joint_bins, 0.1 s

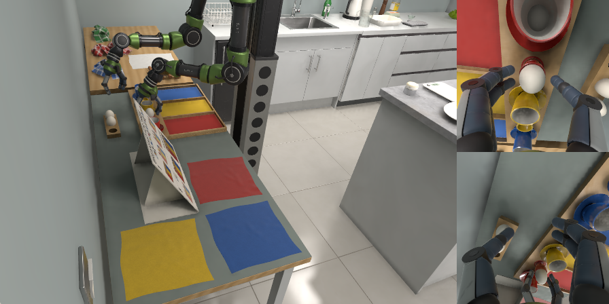R joints -8 9 86 23 -61 143, 570 -111 927, 0 0 -100, -77 -64 0, 61, tips 0 -40 145, 12 38 147, -12 39 146. L joints -33 -8 97 -29 -59 -131, 423 52 877, 0 0 -100, 99 12 0, 57, tips 0 38 146, 12 -37 147, -12 -36 147. Torso joints 784. Base. Camera 504 1455 1685, -27 -76 -60, -96 28 8

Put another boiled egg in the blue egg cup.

126 129 126 127 129 130 124 128 128 128 128 128 128 128 128 128 127 127 133 129 124 126 117 128 128 128 128 128 128 128 128 128 128 128 128 128
